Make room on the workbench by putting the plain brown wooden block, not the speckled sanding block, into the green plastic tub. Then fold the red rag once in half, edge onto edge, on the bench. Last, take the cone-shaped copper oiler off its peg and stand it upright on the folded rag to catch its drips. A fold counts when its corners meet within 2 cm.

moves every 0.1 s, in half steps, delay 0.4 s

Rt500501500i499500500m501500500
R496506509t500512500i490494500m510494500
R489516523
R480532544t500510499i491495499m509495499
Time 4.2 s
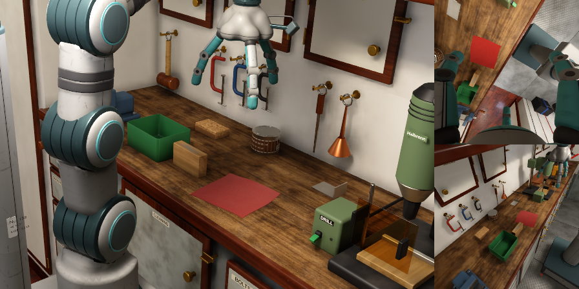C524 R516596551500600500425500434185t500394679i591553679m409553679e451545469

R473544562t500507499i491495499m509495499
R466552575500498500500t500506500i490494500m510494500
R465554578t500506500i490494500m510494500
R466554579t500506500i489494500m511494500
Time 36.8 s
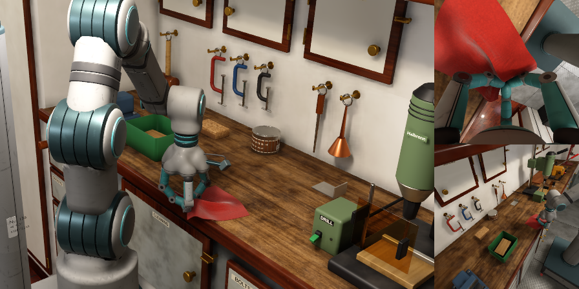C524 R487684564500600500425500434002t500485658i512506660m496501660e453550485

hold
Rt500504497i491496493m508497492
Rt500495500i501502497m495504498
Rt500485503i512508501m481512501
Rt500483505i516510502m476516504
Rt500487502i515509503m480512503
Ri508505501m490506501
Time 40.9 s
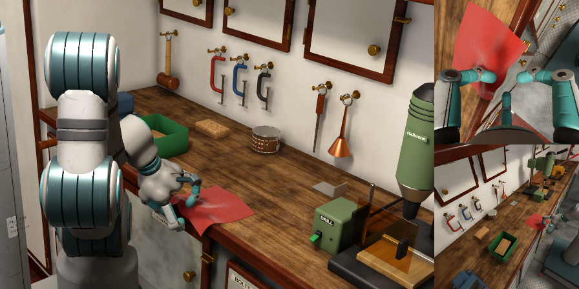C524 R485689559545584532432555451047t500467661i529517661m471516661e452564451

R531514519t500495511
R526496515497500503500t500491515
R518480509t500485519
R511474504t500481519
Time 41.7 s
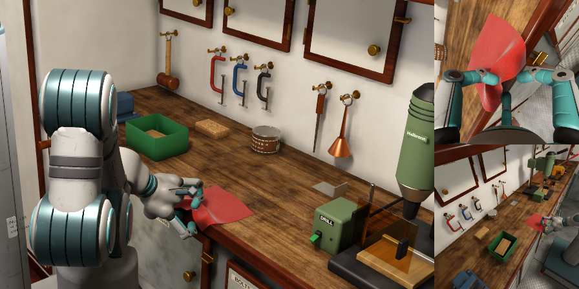C524 R491689563556570544445571457048t500465665i529517661m472518661e450571447

R500498500
hold
hold
hold
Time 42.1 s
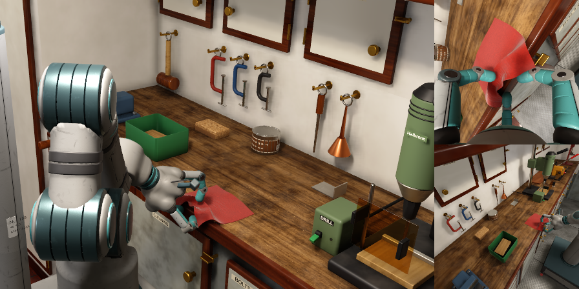C524 R491685563556571544444571457048t500466662i529517661m471517661e451570446

R495498496
R492498493m501499500
R492498493m501500500
R492500493
hold
R498500499
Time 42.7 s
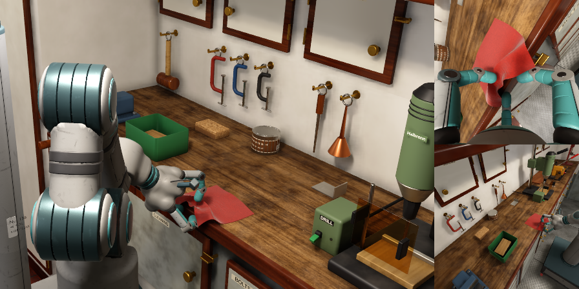C524 R491685563556571544444571457047t500467661i529517661m471516660e451570446

hold
hold
hold
R500502500t500509500i496497500m504498500
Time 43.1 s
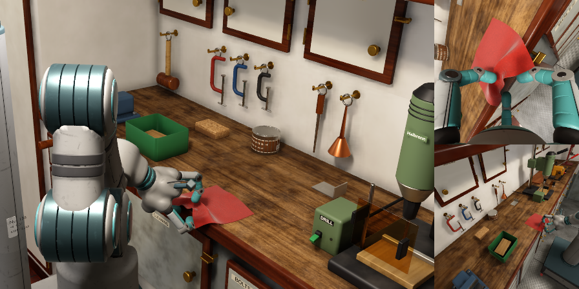C524 R489685561556571544444571457046t500467661i529517661m472516660e451569444

R500504500
R500504500t500506500i496498500
R498504499t500502500i496498500m504498500
Ri496498500m504498501
R498502499t500501499i499499499m501500499
Rt500504498i496498497m504498497
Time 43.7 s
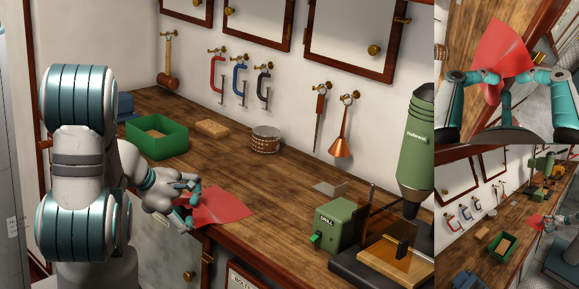C524 R489686561556571543444571457035t500475661i525514661m475514660e451570445

Rt500501499i498499499m502499499
Rt500502499i496498498m504497498
Rt500503498i494496497m506496497
Rt500499501i501500501m499500501
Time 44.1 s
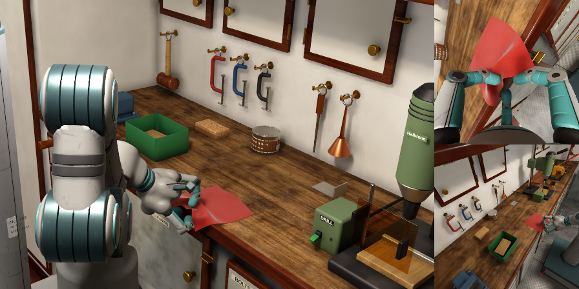C524 R489686561556571544444571457029t500477660i522513660m479513659e452570445

Rt500497502i502501503m497502503
hold
hold
hold
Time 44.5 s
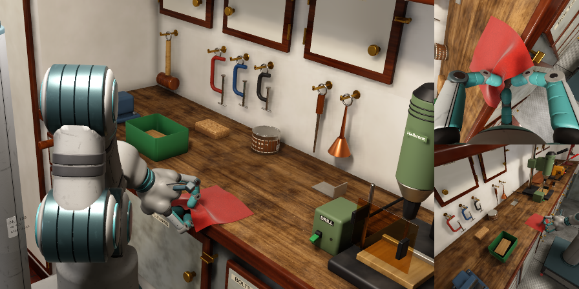C524 R489686561556571544444571457020t500480658i517510657m483509657e452570445

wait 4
R495500496
R490502492
R489502489
R489504489t500494500i506503500m495503500
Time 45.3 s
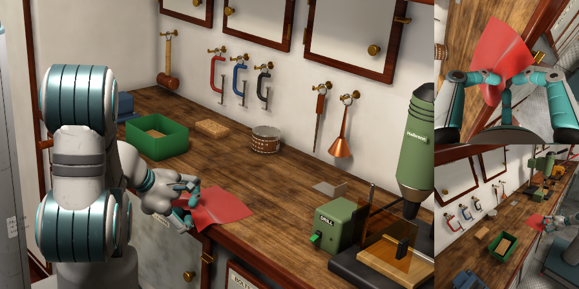C524 R489686561556571544444571457028t500476661i520511661m480512661e452570445

R490504492t500488505i516509512m485509512
R494502493t500478517i522513518m478513518
Rt500481516
R500500500
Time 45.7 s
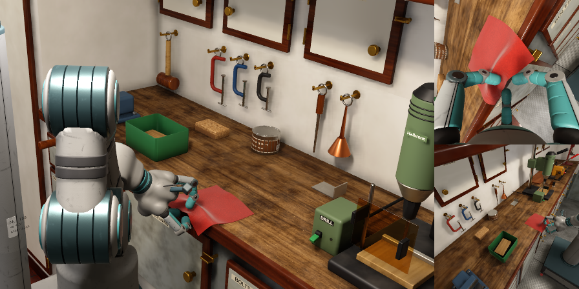C524 R487687559556570544444571457028t500476661i520511661m479512661e452570443

R501498503
R503498503
R504498501t500498500
R504498501t500499501
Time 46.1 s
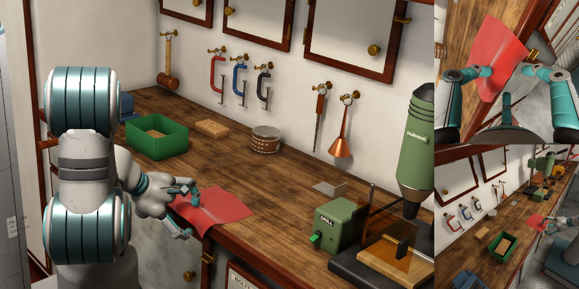C524 R486687558556571544444571457078t500453678i542524678m457525678e453570443

R503498503t500499501
hold
R504498501
R504498501
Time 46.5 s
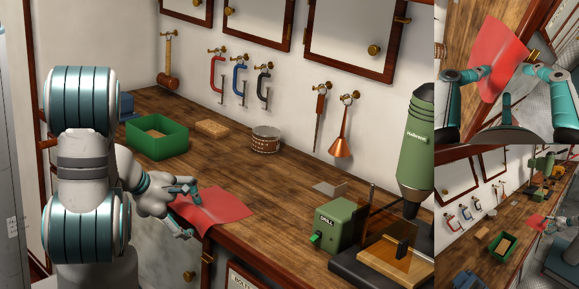C524 R487687559556571544444571457080t500451678i543525679m457525679e453570443

hold
hold
R505510504500498500500
R507520509500496500500
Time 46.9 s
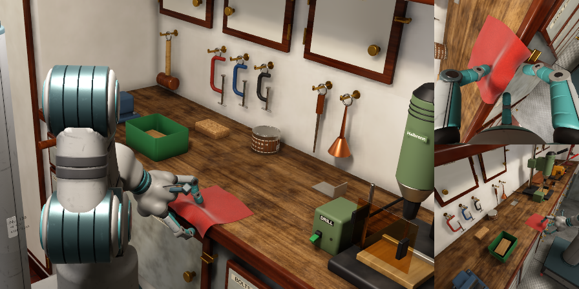C524 R487687559556571544444571457080t500450679i543525679m457525679e452570443

R512518513
R514508514
R510502508
R504500501
hold
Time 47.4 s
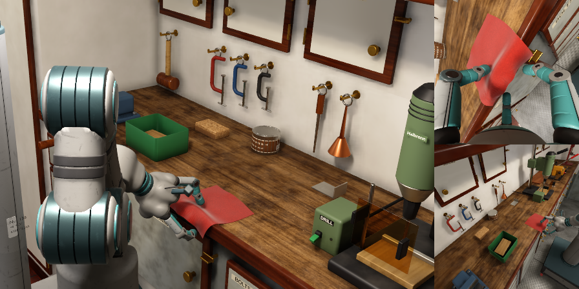C524 R488689561555571544445571456080t500450679i543525679m457525679e451571446

Rt500505498i496498498m504498499
R500500500
hold
Rt500502500i497498500m503498500
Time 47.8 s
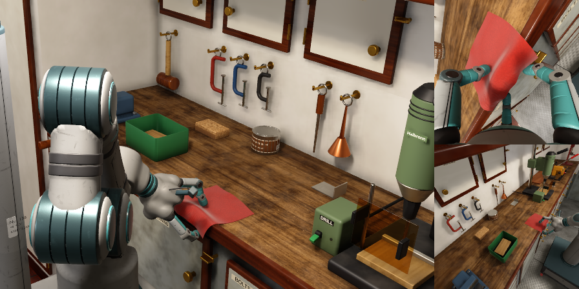C524 R490690562555571544445571456080t500450679i543525679m457525679e450571447

Rt500502499i499499499m502499498
R498500499t500501499
Ri500500499
hold
R500500500
hold
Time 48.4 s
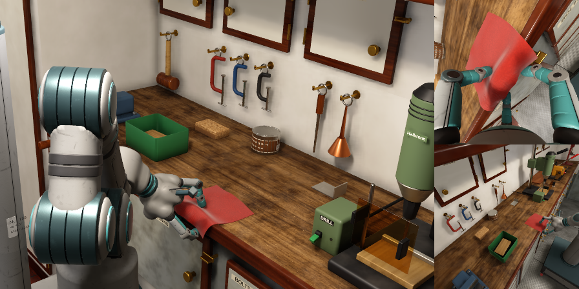C524 R490690562555571544445571456069t500456677i538522677m462522677e450571447

hold
R502500501
R503500503t500502498i499500499m501499499
R505498504t500505499i494497498m506496498
Rt500507498i490494497m510494497
R504500501t500509497i487492495m513492494
Rt500508497i488492495m513491494
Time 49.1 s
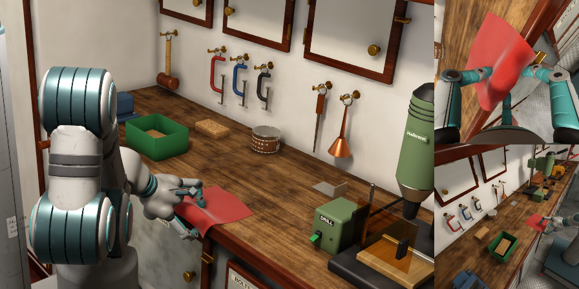C524 R490690562555571545445571456068t500457676i538522676m463522676e450571447

R503500503t500507497
R503500503500502500500i494493496
Rm508491494
R503498503
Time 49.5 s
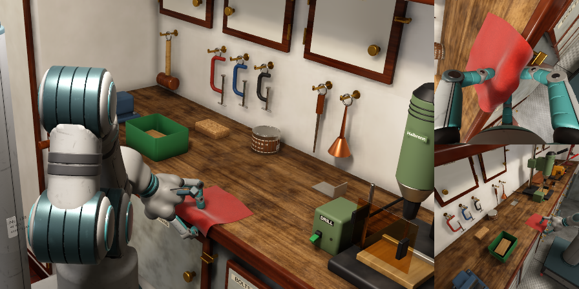C524 R491690563555571544445571456056t500462674i530520673m468522674e450571447

R503496503t500506497
R502494501502502501500
R500488500
R498484499502502501500m508490494
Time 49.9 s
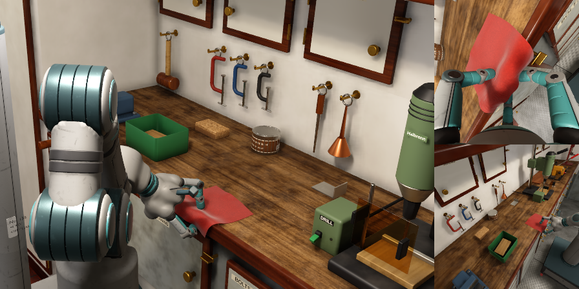C524 R491690563556571543445571456051t500463673i525519671m470522674e450571449

R498482499502502501500t500505497i498495497m509489492
R496478500502502501500
R496478500m510488491
R495480502t500504495i496496488m514484480
R498490499t500505489m507489485
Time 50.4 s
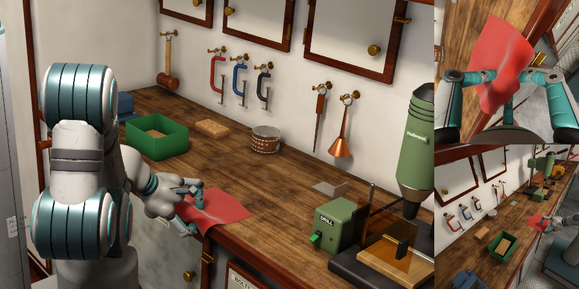C524 R491690562557571542444571457048t500466671i523517669m469524675e451570449

Rt500507489i496497491m505495491
Rt500503494i501500499m499500500
Rt500499500i503502503m497502503
Rt500497502i504503503m496502503
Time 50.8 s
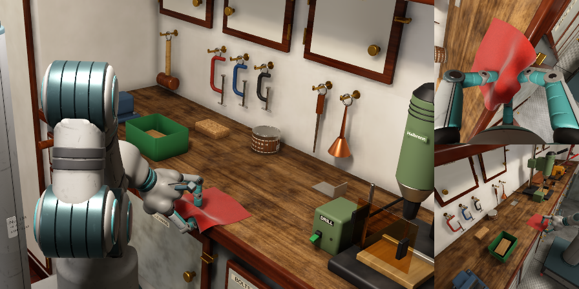C524 R491687562557570542444571458030t500472666i519511661m481512661e451569447

Rt500500501i501501502m499500502
Rt500501501i500500501
Ri500500501m500500501
hold
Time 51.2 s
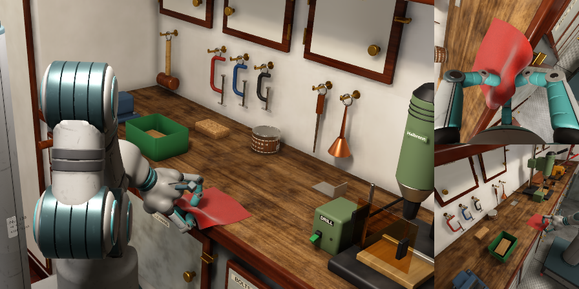C524 R491687562557571542443571458026t500476658i519511657m481511657e451569447

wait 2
R498496499t500501500
R496494499t500503498i497498498m503498498
R494496498t500505497i493496496m507496496
R496500499t500506497i491495495m509495495
Rt500505498
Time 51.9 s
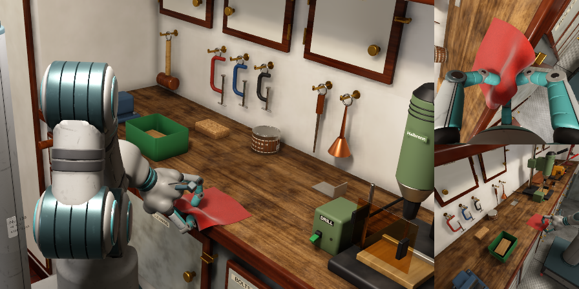C524 R491687562557571542443571458029t500475660i520512660m480512660e451569447

Rt500504499i495497498m505498498
Rt500504499m503498499
Ri497498500m503498500
Rt500503500
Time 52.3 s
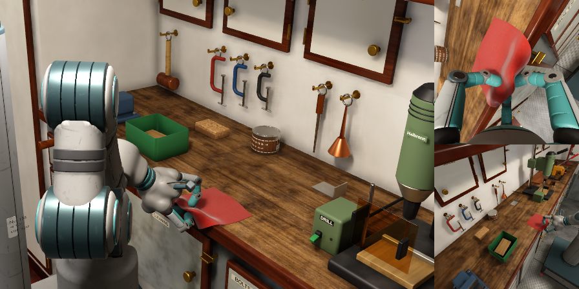C524 R490686562557571542443571458017t500480657i515509656m485508656e451569447

Rt500503500i497498500m503499500
Rt500503500i497498499m503499499
Rt500503500i496498499m504498499
Rt500503499i496498498
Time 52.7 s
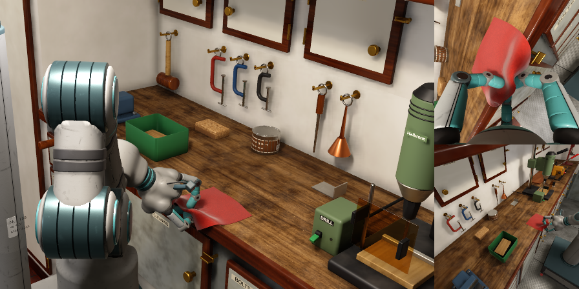C524 R490686562557571542443571458005t500485656i510506655m490505655e451569447

Rt500504499i495497498m505498498
Ri495497497
Rt500505498i494497497m505497497
Rm506497496
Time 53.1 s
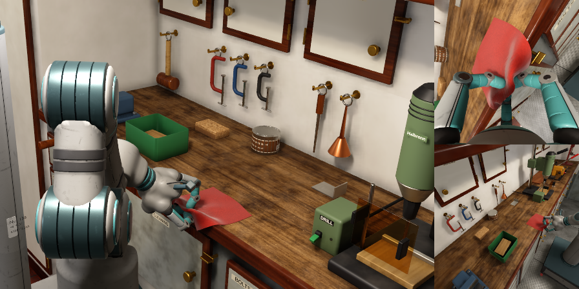C524 R490686562557571542443571458004t500487658i509505657m491505657e451569447

Ri494496496
Rt500505497
R500500500499500502500i493496495
R502496501495502507500
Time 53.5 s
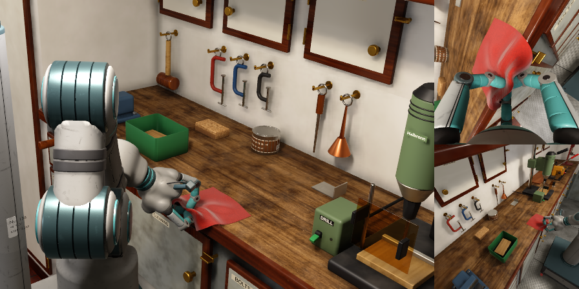C524 R490686562557571542443571458003t500488659i509506658m491505658e451569447

R506492502491502512500
R509484506486502518500
R510480506482502525500m507497495
R512478507480502529500t500505497
R512478507480502529500
R512476509478502528500m505496496
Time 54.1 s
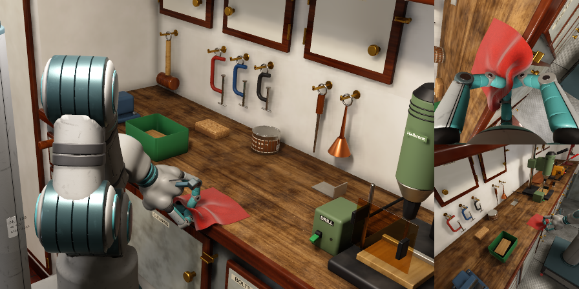C524 R490685562554575539440567456003t500488659i509506658m491505658e451566448

R512478509478502528500
R515480510477502530500
R519480512477502530500
R520482514477500530500t500506497
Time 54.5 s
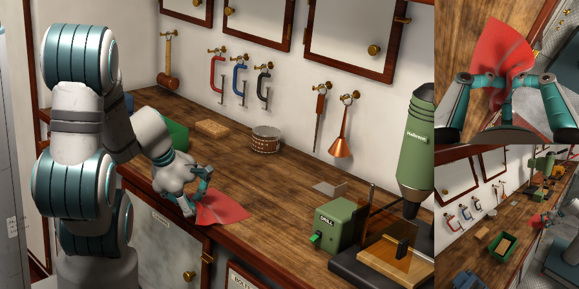C524 R492681563535590526427543448001t500488659i509506658m493505657e450554460

R521484517477500530500
R524484516480500529500i493495495
R525486514481500527500m506496496
R517488511486500520500
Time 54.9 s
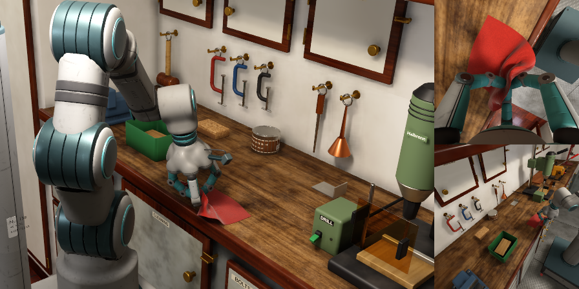C524 R495677564517598512420521444001t500488659i509506658m493505657e451551471

R510494508490500513500t500506496
R507496505495500507500i492495494
hold
hold
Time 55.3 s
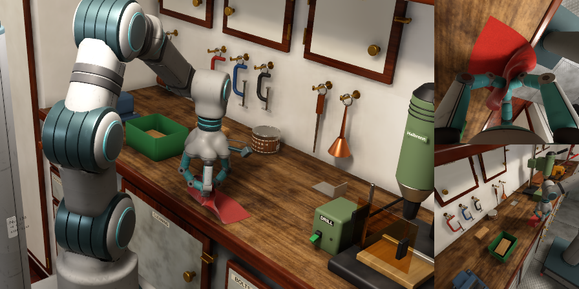C524 R499673568493600495418492443001t500488660i509506659m493505658e458553490

hold
hold
hold
hold
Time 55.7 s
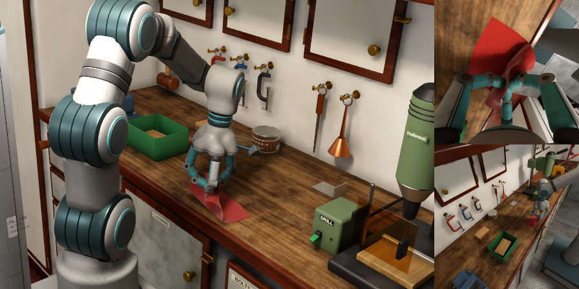C524 R500673568489599492419486443001t500488660i509506659m493505658e459554492

hold
hold
hold
hold
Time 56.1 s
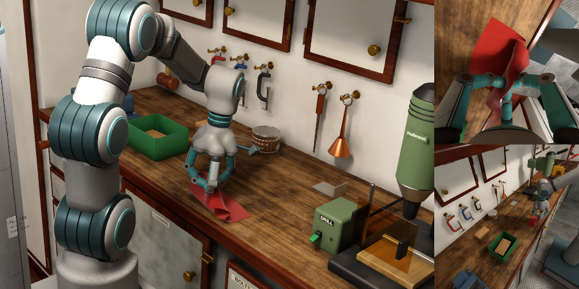C524 R500673568489599492419486443001t500488660i509506659m493505658e459554492

hold
R504500501495500507500
R507500505490500513500
R510500508488500519500
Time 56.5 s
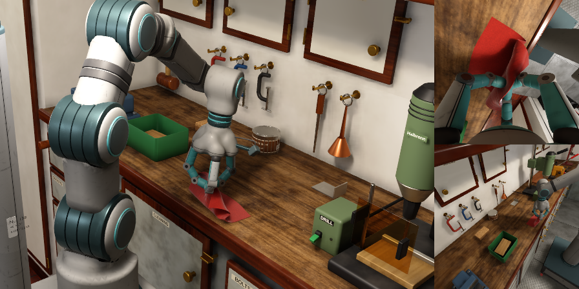C524 R500673568489599492419486443001t500488660i509506659m493505658e459554492

R513502510484500524500
R515504510480500529500
R515504510479500531500
R517504511479500531500
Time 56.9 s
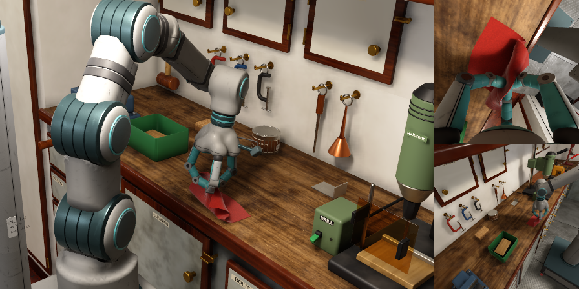C524 R501673569482598487420478444001t500488660i509506659m493505658e463556499

R517504511479500531500
R521508513479502531500
R524512516480502529500
R524514516481500527500t500507495
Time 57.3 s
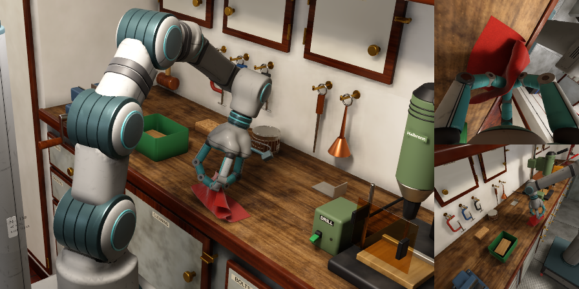C524 R503673571463589474427454449001t500488660i509506659m493505658e474566514

R521512513483500526500
R516510508487500521500
R510506506492500514500
R505504504
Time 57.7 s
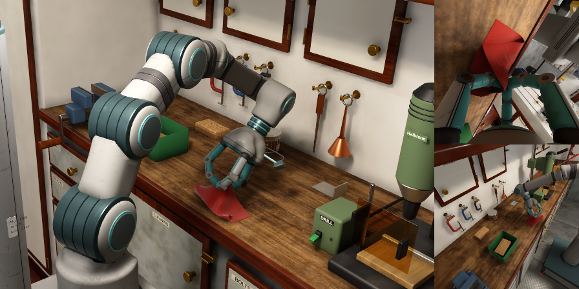C524 R507674573444573461440432458001t500488660i509506659m493505658e485582528

hold
R500498500
hold
hold
